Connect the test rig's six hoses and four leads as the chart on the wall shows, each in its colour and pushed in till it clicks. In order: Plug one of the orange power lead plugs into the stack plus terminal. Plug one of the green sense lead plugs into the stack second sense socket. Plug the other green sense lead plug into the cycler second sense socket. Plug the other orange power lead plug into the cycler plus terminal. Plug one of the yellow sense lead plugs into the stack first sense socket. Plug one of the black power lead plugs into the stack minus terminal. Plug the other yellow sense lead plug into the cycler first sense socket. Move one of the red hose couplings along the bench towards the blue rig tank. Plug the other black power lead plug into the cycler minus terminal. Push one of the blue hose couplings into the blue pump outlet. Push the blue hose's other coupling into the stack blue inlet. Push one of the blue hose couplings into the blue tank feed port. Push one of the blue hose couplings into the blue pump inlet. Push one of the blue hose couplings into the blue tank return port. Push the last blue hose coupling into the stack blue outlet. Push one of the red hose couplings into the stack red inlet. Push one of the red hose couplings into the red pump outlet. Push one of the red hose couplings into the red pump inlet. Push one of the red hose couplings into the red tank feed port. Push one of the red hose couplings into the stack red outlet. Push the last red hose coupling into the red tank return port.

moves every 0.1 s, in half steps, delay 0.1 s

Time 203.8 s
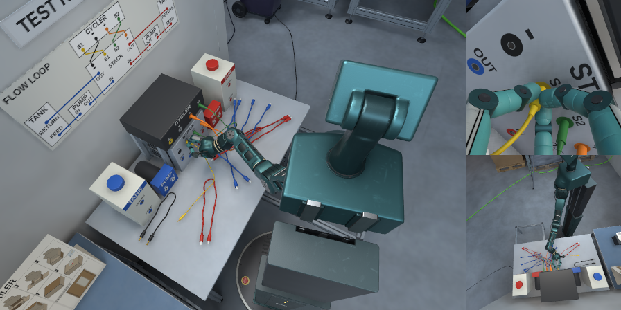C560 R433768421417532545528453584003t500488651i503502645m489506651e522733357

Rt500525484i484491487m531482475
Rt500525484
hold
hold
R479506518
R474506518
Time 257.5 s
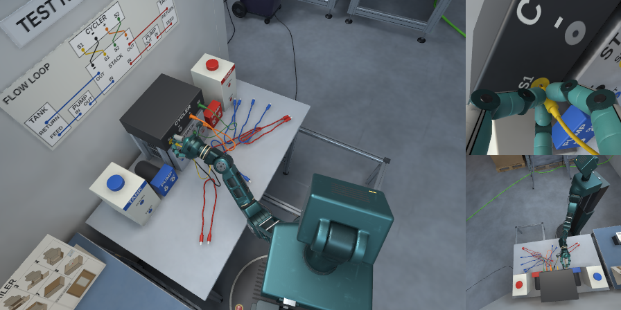C560 R424740403422540547536591482004t500495646i511506651m489506650e510761324

R489496507t500505497i476486482m524487483
R486496508t500504498
R484496509m524487483
R481498512502500501500m523487484
R478498513i476487483m523488484
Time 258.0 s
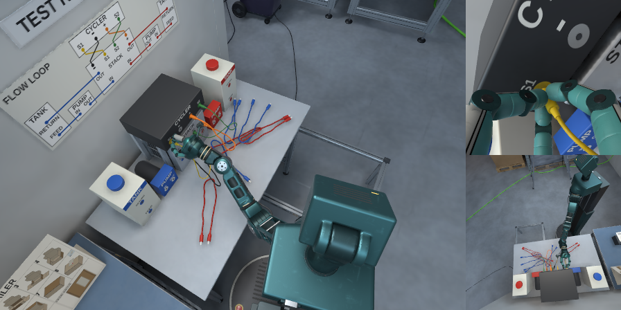C560 R423740404420537547532593483003t500496645i510506651m489507650e510761324

R479500511t500505497i477487484
hold
hold
R497500501t500504498
R508500496
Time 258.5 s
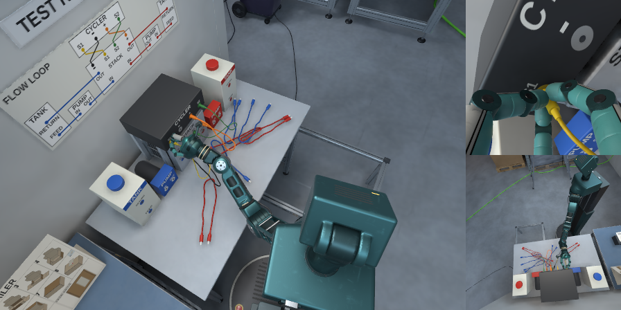C560 R422740404420536548533593483002t500497645i510506651m489507650e509761325

R508500496
Rt500505497
hold
hold
R503500499t500513491i468481472m532482473
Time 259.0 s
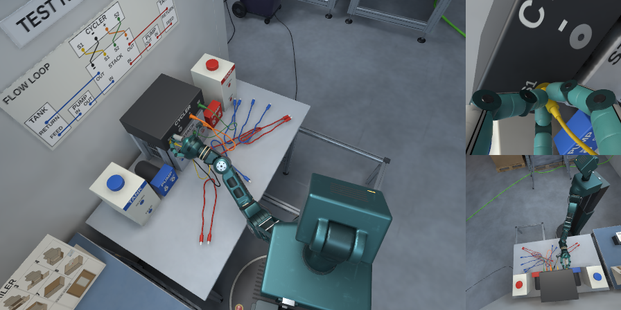C560 R423740404420536548532593484003t500496646i511506651m489507651e510762324

R501500498t500511492i473484478m527484479
R501500498t500503498i490494495m510494495
Rt500498501i501500500m499500500
Rt500497501i501501500m499501500
Rt500497500i501501499m499501499
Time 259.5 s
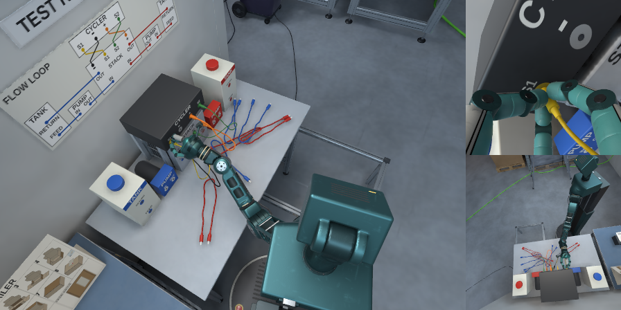C560 R423740404420536548532593484005t500496646i512507652m487507651e510761324

Rt500497500i502501499m499501499
Rt500494502i505503500m496502500
Rt500490504i507504501m494503501
Rt500489505i505503501
Rt500491504m498501501
R503498499t500494503
